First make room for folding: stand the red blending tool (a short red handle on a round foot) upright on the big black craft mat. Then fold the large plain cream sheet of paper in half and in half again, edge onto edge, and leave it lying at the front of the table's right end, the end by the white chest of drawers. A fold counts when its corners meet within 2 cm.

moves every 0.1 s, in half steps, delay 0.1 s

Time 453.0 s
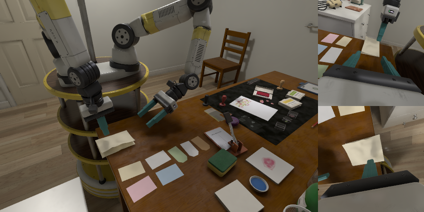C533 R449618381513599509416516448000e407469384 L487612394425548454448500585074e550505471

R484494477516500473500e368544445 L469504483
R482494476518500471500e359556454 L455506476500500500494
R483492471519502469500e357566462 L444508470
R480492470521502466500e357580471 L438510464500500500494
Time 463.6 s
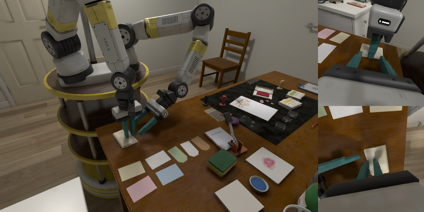C533 R473628388499600500419499442017e446477398 L479621392429548449442501581062e555519473

hold
hold
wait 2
L476498487500498500500
L459496475
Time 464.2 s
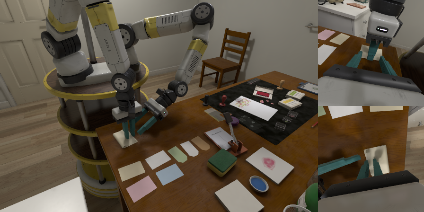C533 R473628388499600500419499442017e446477398 L478620391429548448442501581062e555520473

L469502481
L486512491
L495520497
L498524500
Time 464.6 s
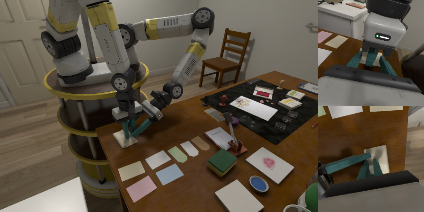C533 R473628388499600500419499442017e446477398 L472622387429547448441500581062e556526471

L498522500
R498498500 L498516500
R494482499 L498510500
R491468498501494498507
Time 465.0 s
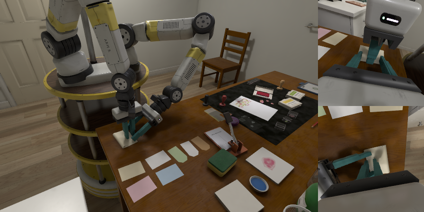C533 R473627388499600500419499442017e445476398 L472626387428547448441500581062e557529470

R491470496501468498500 L499510502501498498500
R490480494500442500515
R488488493500428500500
R488492493500422500522
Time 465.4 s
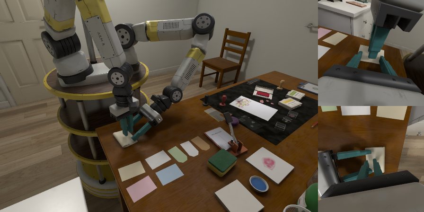C533 R472622387500600500441500420025e437473394 L472626387429546447441500581062e557530471

R486494493500422500500
R488494493500422500508
R486494493500422500500
R488496493500422498508
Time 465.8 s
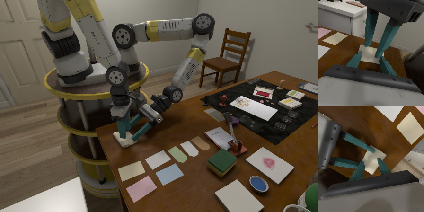C533 R469621385499600500498500400047e430473389 L472626387428546447441500581062e557530471

R488498495500420498500
R488502495500426500500
R486516493500448500500
R485528489500472500500e495526472
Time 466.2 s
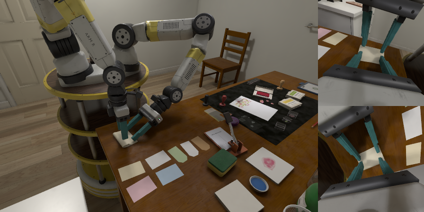C533 R467621383500600500552500415055e425476384 L472626387429546447441500581062e557530471

R481526488500488500500e496522476
R481516488e495512487
R486510493e498508492
R493508498e505508495
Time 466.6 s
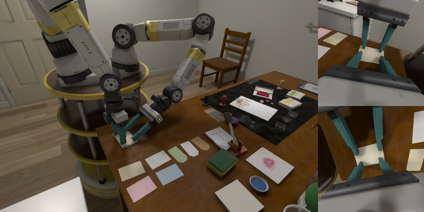C533 R463626381500600500560500420055e424479380 L472626387429546447441500581062e557530471

R498510500e509510496
R496514501e511512495
R496512499e509510496
Re505506497
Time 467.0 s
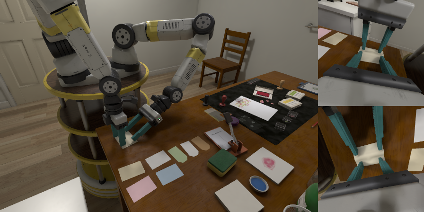C533 R463628381500600500560500420055e426480380 L472626387428546447441500581062e557530471

hold
hold
R498504500 L500488502
L506470507501500498508
R498504500500500500500 L528460524
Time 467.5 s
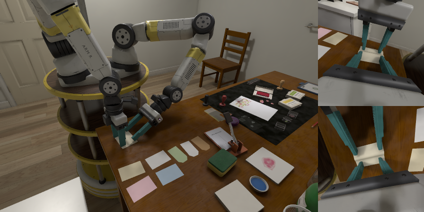C533 R463628381500600500560500420055e426480380 L473624388429547448441500580062e556525472

R500504502 L556462544500500498518
R511504512 L571468555
R526504521 L574472558500500500527
R539504532 L576474558
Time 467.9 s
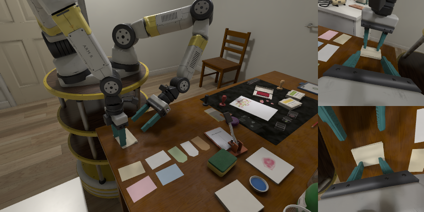C533 R465628382500600500560500420055e428480381 L486616397430548447440501580089e553509480

R546504538 L576476558500502502507
R551504541 L568478553e487466530
R551504539 L561480547500500500503
R541504535 L541486533
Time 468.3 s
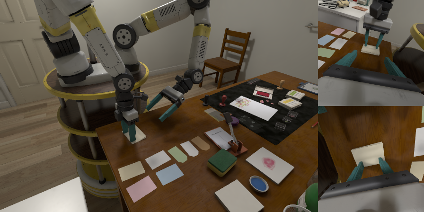C533 R476628390500600500560500420055e437482385 L502611410429547448441500581100e550500488

R531504527 L523492519
R516504517 L508496508
L500498502
hold
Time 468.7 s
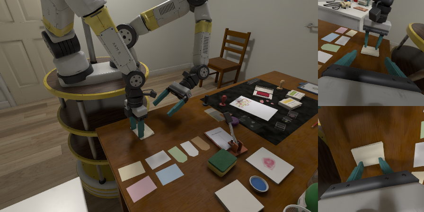C533 R481628394500600500560500420055e440482386 L507609413429547448441500580100e549499489

hold
R499486502
R499468502500500500509
R498446500
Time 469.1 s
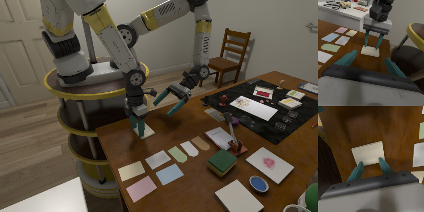C533 R482625394500600500560500420055e438480387 L508610413429547448441500580100e549499489

R498428500500500500528
R496424501
R496430501502500500535
R498448499
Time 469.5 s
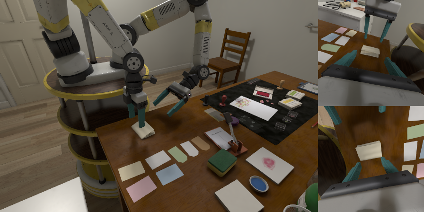C533 R481609394500600500560500420090e427471390 L507609413429547448441500580100e549499489

R498466499500500500500
R498484500
hold
hold
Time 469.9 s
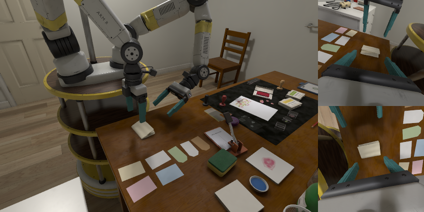C533 R481604394500600500560500420090e424469391 L507610413429547448441500580100e549499489

R508532508500502500481
R518564514500504500466
R518574516500504500500
R514568515500504500500
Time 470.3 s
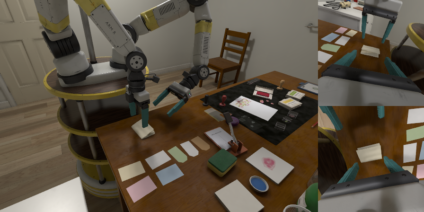C533 R485616396499600500558501419090e434476389 L508610413429547448441500580100e549499489

R509556510
R503544505
R500532502
R500520502500500498500
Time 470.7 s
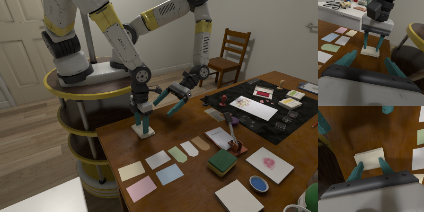C533 R486627398499600501557501418056e443482388 L507610413429547448441500580100e549499489

R499514502
R498512500e507514494
R498510500e504512491
R498510500500500500490e504512493
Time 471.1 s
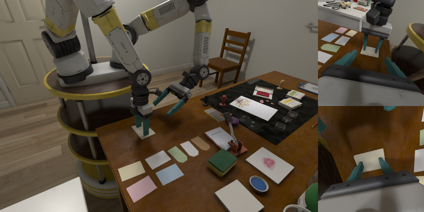C533 R486628398500600500557500418056e444483389 L507609413429547448441500580100e549499489

R498510500500500500490
R498510500502500500490
R496510501502500500490
hold
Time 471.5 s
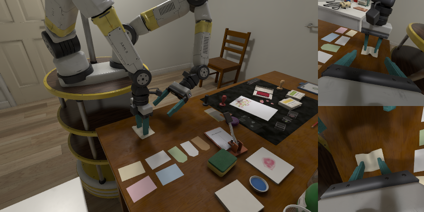C533 R487628397500600500557500418047e444483388 L507609413429547448441500580100e549499489

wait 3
R497510503
hold
hold
R498498500500500500500
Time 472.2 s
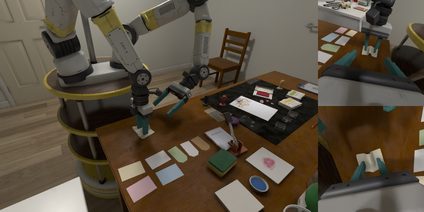C533 R487628397500600500557500418041e444483388 L507609413429547448441500580100e549499489

hold
hold
hold
hold
R496482501
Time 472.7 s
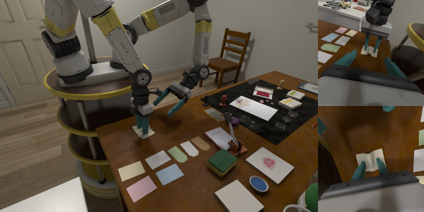C533 R487628397500600500557500418040e444483388 L507610413429547448441500580100e549499489

R496460501500500500514
R491442498
R486430495500500500539
R481430488
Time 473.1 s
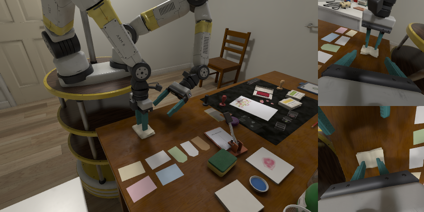C533 R486618397500600500557500418039e435476390 L507609413429547448441500580100e549499489

R476438485500500500540
R477452489500500500540
R484468494
R491484496
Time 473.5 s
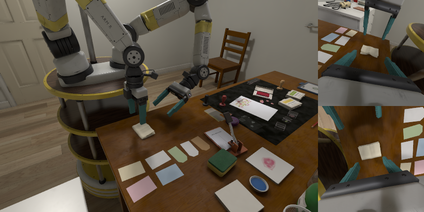C533 R481606394500600499557499418090e425469391 L507609413429547448441500580100e549499489

hold
hold
hold
R510532506502500500481
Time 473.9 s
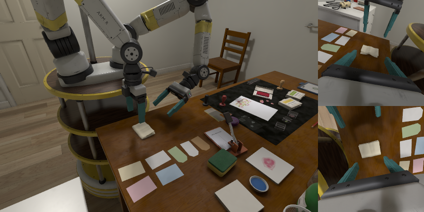C533 R481605394500600500557500418090e424469391 L507610413429547448441500580100e549499489

R521564511502500500467
R523574511
R517568510
R510556508
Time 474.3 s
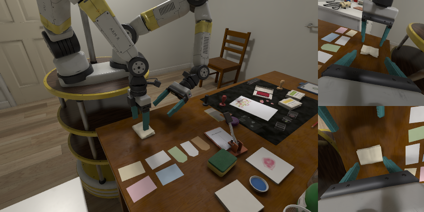C533 R486620396500600501557501418062e437479388 L508610413429547448441500580100e549499489

R503544505
R500530502e521522495
R500520502e513516495
R498516500e511512495
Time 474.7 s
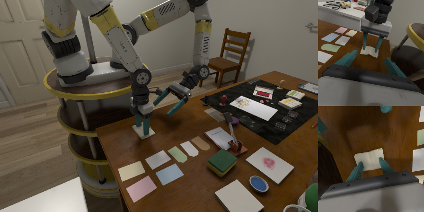C533 R487628397500600501557501418057e443484388 L507609413429547448441500580100e549499489

R498512500e510510498
R498512500500500500490e507510496
R498512500500500500490e507512494
R498512500500500500490
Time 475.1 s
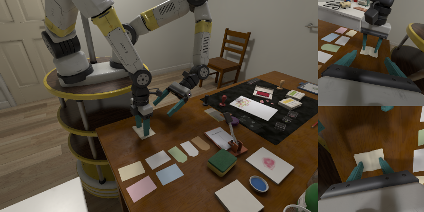C533 R487628397500600500557500418056e444484388 L507609413429547448441500580100e549499489

hold
hold
R496512501502500500490
hold
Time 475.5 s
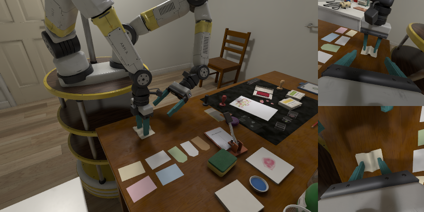C533 R487628397500600500557500418048e443484387 L507609413429547448441500580100e549499489

hold
R495512503500500500500
hold
R496512501500500500497
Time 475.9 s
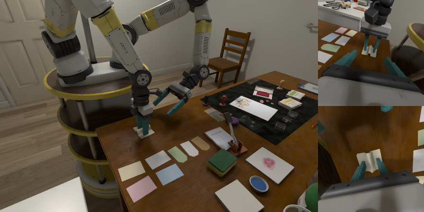C533 R487628397500600500557500418039e444484388 L508609413429547448441500580100e549499489

hold
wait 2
R496492501
R494468501500500500514
R491442498
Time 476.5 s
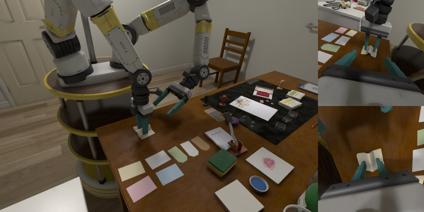C533 R487625397500600500557500418036e442482388 L508610413429547448441500580100e549499489

R485426495500500500540
R478426493500500500540
R475434490500500500540
R479448491
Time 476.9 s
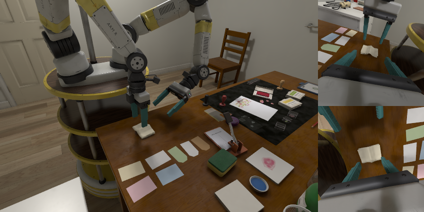C533 R483609395500600499557499418091e429472390 L507609413429547448441500580100e549499489

R484464494
R491482496
R496494499
hold
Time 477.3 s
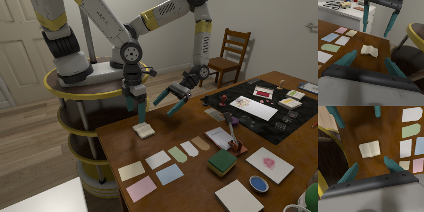C533 R481605394500600500557500418091e424469391 L507610413429547448441500580100e549499489

hold
hold
hold
hold
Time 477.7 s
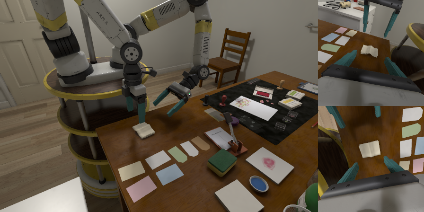C533 R481605394500600500557500418091e424469391 L507610413429547448441500580100e549499489

hold
hold
hold
hold
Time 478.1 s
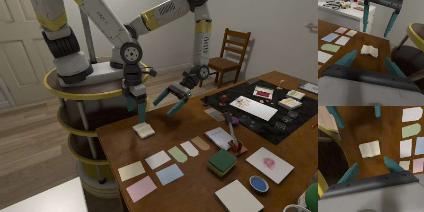C533 R481605394500600500557500418091e424469391 L507610413429547448441500580100e549499489

done
